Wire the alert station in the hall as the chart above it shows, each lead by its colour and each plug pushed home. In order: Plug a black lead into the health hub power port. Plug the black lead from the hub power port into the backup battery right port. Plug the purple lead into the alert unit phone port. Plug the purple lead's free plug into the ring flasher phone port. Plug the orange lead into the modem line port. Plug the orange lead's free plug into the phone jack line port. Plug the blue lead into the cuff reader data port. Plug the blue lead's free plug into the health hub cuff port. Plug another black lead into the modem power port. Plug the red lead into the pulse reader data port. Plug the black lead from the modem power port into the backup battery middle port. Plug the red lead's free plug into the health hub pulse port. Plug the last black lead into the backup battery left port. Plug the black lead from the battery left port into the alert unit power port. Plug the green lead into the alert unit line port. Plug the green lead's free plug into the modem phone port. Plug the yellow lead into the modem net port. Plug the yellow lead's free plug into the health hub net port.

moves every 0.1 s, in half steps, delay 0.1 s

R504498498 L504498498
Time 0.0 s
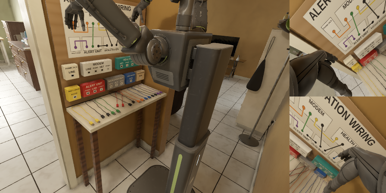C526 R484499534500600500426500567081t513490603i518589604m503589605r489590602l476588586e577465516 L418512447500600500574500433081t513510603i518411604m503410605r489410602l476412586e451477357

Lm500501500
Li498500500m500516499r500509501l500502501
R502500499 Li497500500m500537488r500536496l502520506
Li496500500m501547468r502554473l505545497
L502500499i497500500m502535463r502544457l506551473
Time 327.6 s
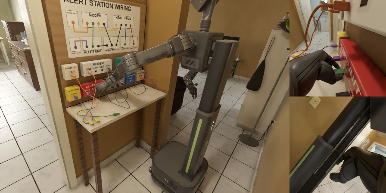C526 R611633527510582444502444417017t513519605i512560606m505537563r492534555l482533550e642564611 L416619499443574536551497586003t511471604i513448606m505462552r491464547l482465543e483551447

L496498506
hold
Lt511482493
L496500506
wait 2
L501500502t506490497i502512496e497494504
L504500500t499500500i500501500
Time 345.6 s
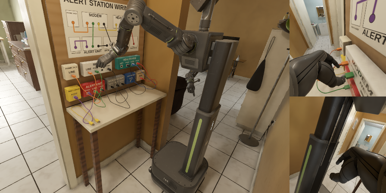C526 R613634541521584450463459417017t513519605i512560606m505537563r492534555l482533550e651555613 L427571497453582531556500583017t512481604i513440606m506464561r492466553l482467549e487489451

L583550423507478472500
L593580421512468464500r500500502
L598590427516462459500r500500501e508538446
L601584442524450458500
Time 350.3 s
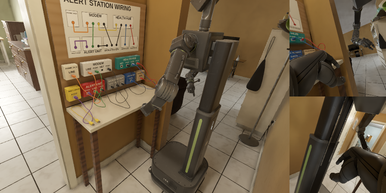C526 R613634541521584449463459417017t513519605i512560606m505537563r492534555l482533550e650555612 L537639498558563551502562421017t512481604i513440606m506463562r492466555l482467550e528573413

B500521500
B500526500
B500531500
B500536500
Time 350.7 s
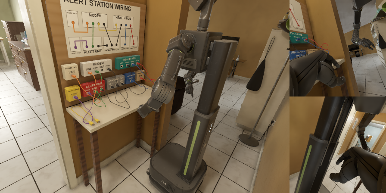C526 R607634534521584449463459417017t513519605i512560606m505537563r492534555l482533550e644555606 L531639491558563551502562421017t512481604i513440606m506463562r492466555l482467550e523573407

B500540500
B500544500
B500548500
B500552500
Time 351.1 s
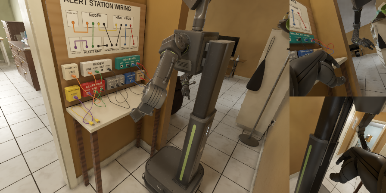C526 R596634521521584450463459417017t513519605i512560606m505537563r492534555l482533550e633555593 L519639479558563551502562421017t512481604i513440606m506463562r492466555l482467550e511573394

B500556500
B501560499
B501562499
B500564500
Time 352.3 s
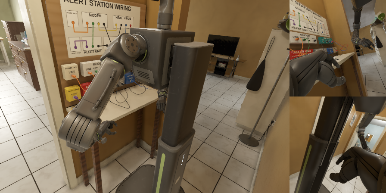C526 R539634458521584450463459417017t513519605i512560606m505537563r492534555l482533550e576555530 L462639416558563551502562421017t512481604i513440606m506463562r492466555l482467550e454573331

B500569499
B500568500
B500566500
B501564500
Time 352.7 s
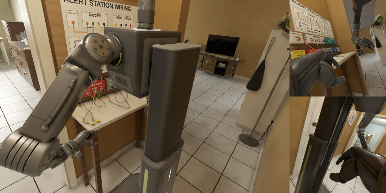C526 R518634436521584450463459417017t513519605i512560606m505537563r492534555l482533550e556555508 L442639393558563551502562421017t512481604i513440606m506463562r492466555l482467550e433573309

B501561500
B500558500
B500555500
B500552500
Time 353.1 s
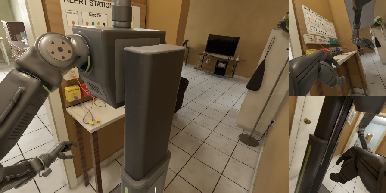C526 R500634416521584450463459417017t513519605i512560606m505537563r492534555l482533550e537555488 L423639373559563551502562421017t512481604i513440606m506463562r492466555l482467550e415573289

B500548500
B500544500
B500539500
B500534500
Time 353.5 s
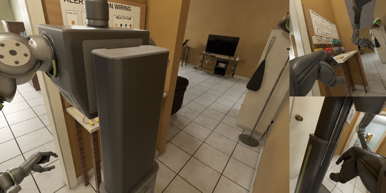C526 R485634400521584450463459417017t513519605i512560606m505537563r492534555l482533550e523555472 L409639357558563551502562421017t512481604i513440606m506463562r492466555l482467550e401573273

B500530500
B500525500
B500520500
B500514500
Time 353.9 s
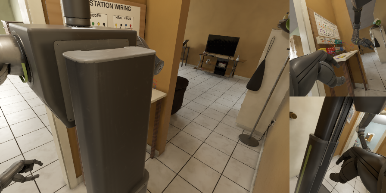C526 R476634390521584450463459417017t513519605i512560606m505537563r492534555l482533550e514555462 L400639347558563551502562421017t512481604i513440606m506463562r492466555l482467550e392573263

B500509499
hold
hold
hold
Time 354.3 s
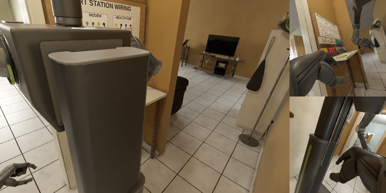C526 R473634387521584450463459417017t513519605i512560606m505537563r492534555l482533550e511555459 L397639344559563551502562421017t512481604i513440606m506463562r492466555l482467550e389573260

hold
hold
hold
R482492528504508489500
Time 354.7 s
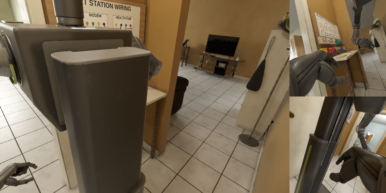C526 R474634387521584449463459417017t513519605i512560606m505537563r492534555l482533550e511555459 L397639345558563551502562421017t512481604i513440606m506463562r492466555l482467550e389573260

R464486561509518476500
R445478594513526463500
R434472613515532456500
R426472625514536454500
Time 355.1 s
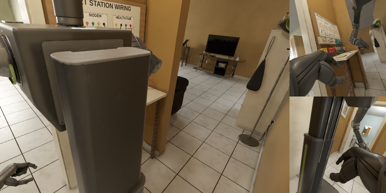C526 R468632396527583451451468419017t513519605i512560606m505537563r492534555l482533550e511551460 L397639344558563551502562421017t512481604i513440606m506463562r492466555l482467550e389573260

R422474630512536455500
R415484626511530462500
R410494619509522472500
R412504603507514481500
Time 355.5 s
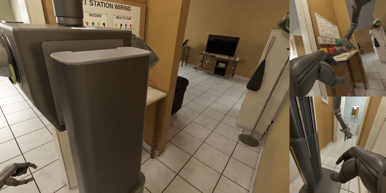C526 R454627419539578451429492430017t513519605i512560606m505537563r492534555l482533550e505547464 L397639345558563551502562421017t512481604i513440606m506463562r492466555l482467550e389573260

R416510586
R429512564505502497500
R442512545e440510504
R464508526
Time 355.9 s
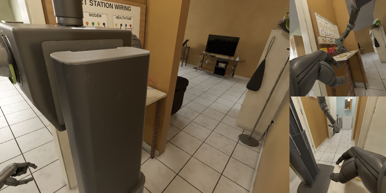C526 R439629436543575450424500435017t513519605i512560606m505537563r492534555l482533550e492550466 L397639345558563551502562421017t512481604i513440606m506463562r492466555l482467550e389573260

hold
hold
R502500499501500502500
hold
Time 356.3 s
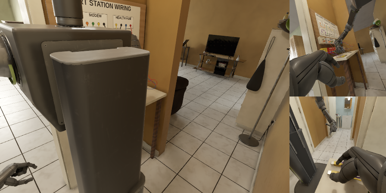C526 R434630439542576451424501435017t513519605i512560606m505537563r492534555l482533550e487550466 L397639345559563551502562421017t512481604i513440606m506463562r492466555l482467550e389573260

hold
hold
hold
hold
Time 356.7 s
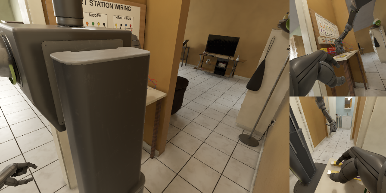C526 R434630439542577451424500435017t513519605i512560606m505537563r492534555l482533550e487550466 L397639345559563551502562421017t512481604i513440606m506463562r492466555l482467550e389573260

hold
hold
R501498497
hold
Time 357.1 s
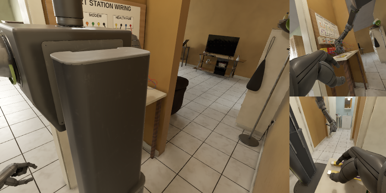C526 R434630439542577451424500435017t513519605i512560606m505537563r492534555l482533550e487550466 L397639345559563551502562421017t512481604i513440606m506463562r492466555l482467550e389573260

hold
hold
hold
R499520494497498499500
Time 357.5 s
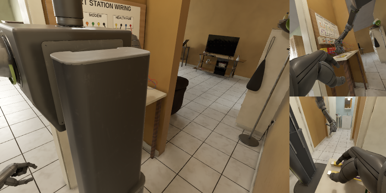C526 R434630439542577451424500435017t513519605i512560606m505537563r492534555l482533550e487550466 L397639345559563551502562421017t512481604i513440606m506463562r492466555l482467550e389573260

R495540489496496497500
R494546492496496497500
R495538498
R500524500
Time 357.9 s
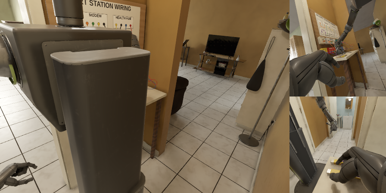C526 R433635438544575450425500434017t513519605i512560606m505537563r492534555l482533550e483555465 L397639345558563551502562421017t512481604i513440606m506463562r492466555l482467550e389573260

R502516499t500504500i500496500
Rt500506500i500494500
R502504499i501493500
R503502496t500505500i501493500
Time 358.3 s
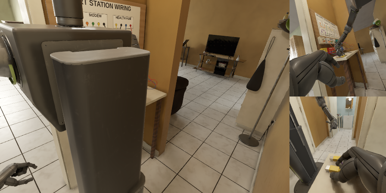C526 R433639438544575450425500433012t513522605i512557606m505537563r492534555l482533550e481557464 L397639345558563551502562421017t512481604i513440606m506463562r492466555l482467550e389573260

Rt500505500i501493500
Rt499505500i500493500
R504500498t500506498i501493498
R504498498t501515495i502485494m500500498r500500499l500500499
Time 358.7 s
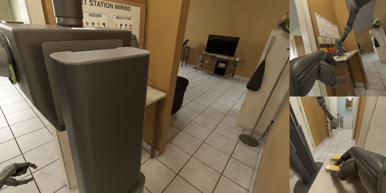C526 R433639438544575451425500433006t513526605i513551607m505537563r492534555l482533550e481557464 L397639345559563551502562421017t512481604i513440606m506463562r492466555l482467550e389573260

R504494498t502522492i504477491m500500497r500500498l500500498
R503484496t502524492i504477491l501500498
R502474499m500500497r500500498l501500498
R500464500m500500497r500500498l501500498
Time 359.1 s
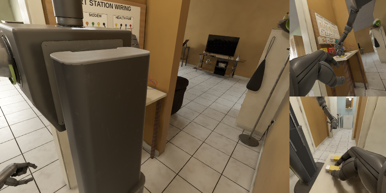C526 R433638438544575451425500433004t512527605i513550606m505537560r492534553l482533548e482556464 L397639345559563551502562421017t512481604i513440606m506463562r492466555l482467550e389573260

R500460500i504477490r500500498
R500468500m500500497r500500498l500500498
hold
Rm500500498r500500498l500500498
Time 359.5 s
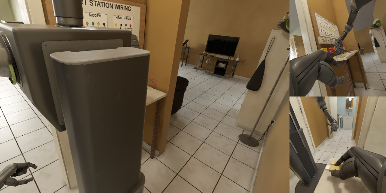C526 R433632438544575451425500433004t512527605i513550606m505537557r492534551l483533546e484552466 L397639345559563551502562421017t512481604i513440606m506463562r492466555l482467550e389573260

Rm500500498r500500498
hold
hold
R523490507507488506500m500501498r500501499l500501499
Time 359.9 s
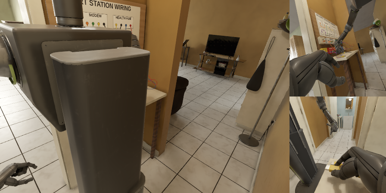C526 R433631438544575451425500433004t512527605i513550606m505537554r492534549l482533544e485552466 L397639345559563551502562421017t512481604i513440606m506463562r492466555l482467550e389573260

R553478519515474513500
R579458532523462527500
R590440537528460540500
R564420534524484551500r499501499l500501499
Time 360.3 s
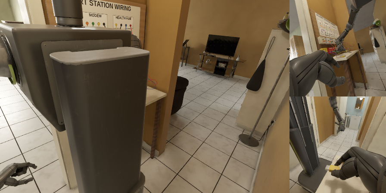C526 R442627443542584466437500422004t512528605i513550606m505538553r492535548l482534543e491547467 L397639345559563551502562421017t512481604i513440606m506463562r492466555l482467550e389573260

R521408526511520557500
R494406520498552552500
R494412525489568543500
R514414535486578531500
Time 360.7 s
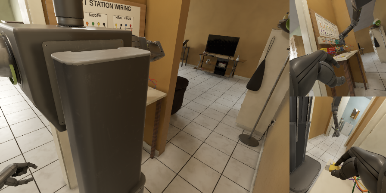C526 R446611448508595469429483431004t512528605i513550606m505538553r491536547l482535542e514536463 L397639345559563551502562421017t512481604i513440606m506463562r492466555l482467550e389573260

R535410547485584520500
R555398556489586510500
R565386562491582500500
R572380568495572489500e588442399
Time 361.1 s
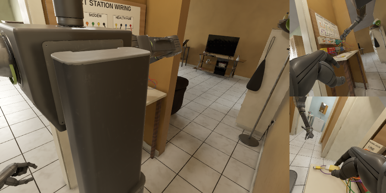C526 R451594457480592466407471476004t512528605i513550606m505538553r491536547l482535542e534526451 L397639345559563551502562421017t512481604i513440606m506463562r492466555l482467550e389573260

R573384572500562476500
R569410572502542457500
R563446568502518437500
R551486558506492429500
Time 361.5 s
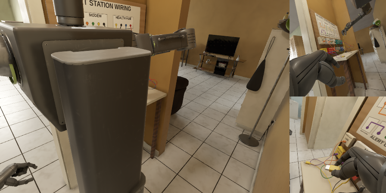C526 R464575469487595473401489509004t512528605i513550606m505538553r491536547l482535542e547516436 L398639344558563551502562421017t512481604i513440606m506463562r492466555l482467550e389573260

R544522546513470428500
R541542536522454434500
R544546532528444443500
R548540531534436451500
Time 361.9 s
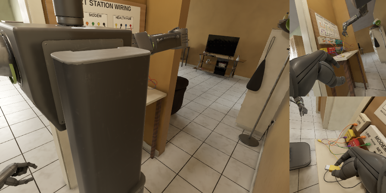C526 R474579478531594485405530491004t511528605i514550606m505538553r491536547l482535542e540516444 L397639345558563551502562421017t512481604i513440606m506463562r492466555l482467550e389573260

R548532533537430456500
R539524532536426463500
R530516530534424469500t505523491
R516510521525442477500
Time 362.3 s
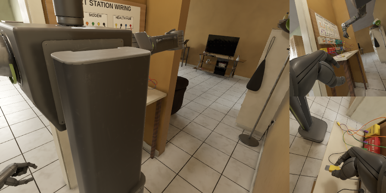C526 R483585486552582524427557464004t511528605i514550606m505538553r491536547l482535542e537518449 L397639345558563551502562421017t512481604i513440606m506463562r492466555l482467550e389573260

R507504510512468488500
R503500501505488496500
hold
hold
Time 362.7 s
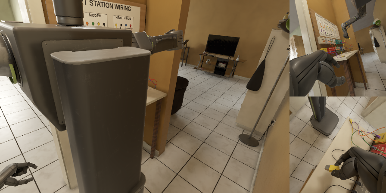C526 R484586488551575541440566455004t511528605i514550607m505538553r491536547l482535542e536519449 L397639345558563551502562421017t512481604i513440606m506463562r492466555l482467550e389573260

hold
R499502503506472493500
R499504507511442486500
R496504506514420482500
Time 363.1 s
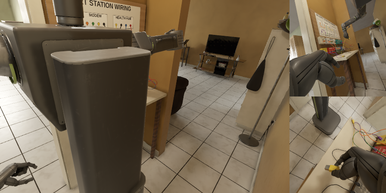C526 R484586489549573547446568451004t511528605i514550607m505538553r491536547l482535542e536519449 L397639345558563551502562421017t512481604i513440606m506463562r492466555l482467550e389573260

R495500503510416480500
R495496498507416477500e503500496
R495492498503418474500
R492490497499418474500
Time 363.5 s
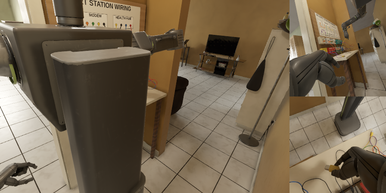C526 R482586491526564572486576437004t512528605i514550607m505538553r491536547l482535542e536518449 L397639345558563551502562421017t512481604i513440606m506463562r492466555l482467550e389573260

R488488497496418473500
R483490492494418472500e497488504
R480490490493420470500e493482508
R476490487491420471500e485472509
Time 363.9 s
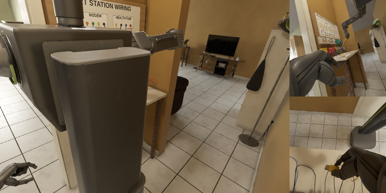C526 R479584490497564577532573440004t512528605i514550607m505538553r491536547l482535542e536517449 L397639345558563551502562421017t512481604i513440606m506463562r492466555l482467550e389573260

R468490484489418472500e484474512
R450486484492416477500e478482515
R434480487496416482500e482492517
R424476494504416485500e478500519
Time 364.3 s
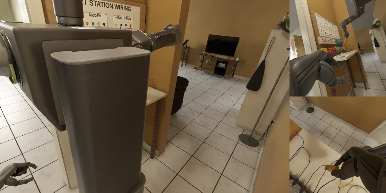C526 R471582487471571564570562464004t512528605i514550607m505538553r491536547l482535542e533513451 L397639345558563551502562421017t512481604i513440606m506463562r492466555l482467550e389573260

R419470502509416487500e476502520
R424468518518418483500e476492520
R431466532526422479500e457450520
R437470545530426470500e429402522
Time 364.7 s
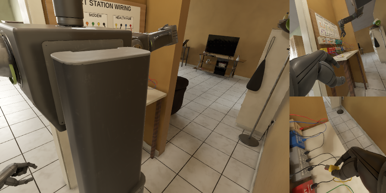C526 R457577488449571548584554509004t512528605i514550607m505538553r491536547l482535542e529514454 L397639345558563551502562421017t512481604i513440606m506463562r492466555l482467550e389573260

R438476547534430464500e399378521
R446494541534434455500e386400520
R455514532532440450500
R461530529525450451500
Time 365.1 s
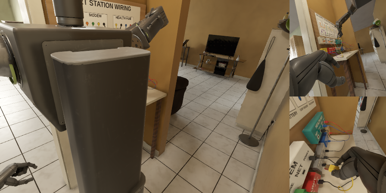C526 R446575496448576540580527554004t512528605i514550607m505538553r491536547l482535542e513496458 L397639345558563551502562421017t512481604i513440606m506463562r492466555l482467550e389573260

R461536529519462460500
R457532536513478476500
R458522537
R471510527504498500500
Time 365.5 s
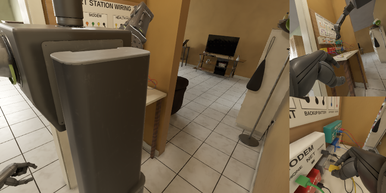C526 R438581501458582538569502572004t512528605i514550607m505538553r491536547l482535542e494493463 L397639345558563551502562421017t512481604i513440606m506463562r492466555l482467550e389573260

hold
hold
hold
hold
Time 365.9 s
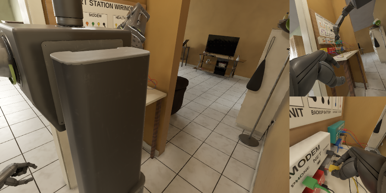C526 R435582504457582539569502572004t512528605i514550607m505538553r491536547l482535542e489494464 L397639345558563551502562421017t512481604i513440606m506463562r492466555l482467550e389573260

hold
hold
R503498501
R503496501
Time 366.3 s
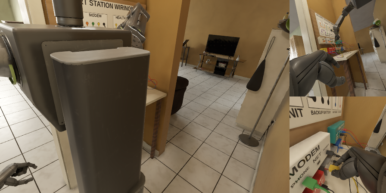C526 R435582504457581539569502572004t512528605i514550607m505538553r491536547l482535542e489494464 L397639345559563551502562421017t512481604i513440606m506463562r492466555l482467550e389573260

hold
hold
hold
R490498511502510499500
R481498520502516499500
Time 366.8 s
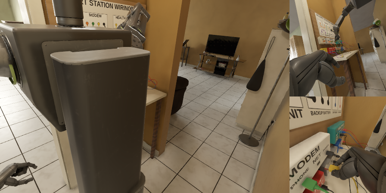C526 R435582504457581539569502572004t512528605i514550607m505538553r491536547l482535542e489494464 L397639345559563551502562421017t512481604i513440606m506463562r492466555l482467550e389573260

R479500521500516500500
R484500514500508500500
R492498506
hold
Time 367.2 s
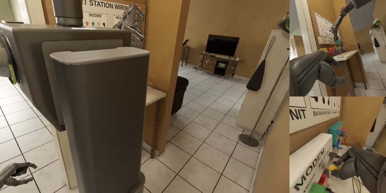C526 R432582508461581543575501566004t512528605i514550607m505538553r491536547l482535542e483494464 L397639345559563551502562421017t512481604i513440606m506463562r492466555l482467550e389573260

hold
hold
hold
R501500502
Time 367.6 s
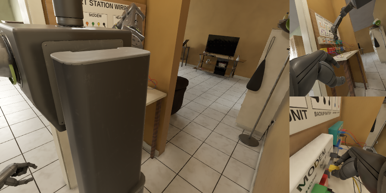C526 R431582508461581543575501566004t512528605i514550607m505538553r491536547l482535542e482495464 L397639345558563551502562421017t512481604i513440606m506463562r492466555l482467550e389573260

R501500502
R499498503t505523491
R497498504
R494498505500504500500
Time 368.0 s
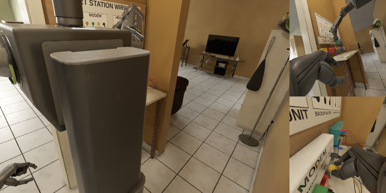C526 R431582509461581543575501566004t512528605i514550606m505538553r491536547l482535542e482495464 L397639345558563551502562421017t512481604i513440606m506463562r492466555l482467550e389573260

R491498504500506500500
R491498504500506500500
hold
hold
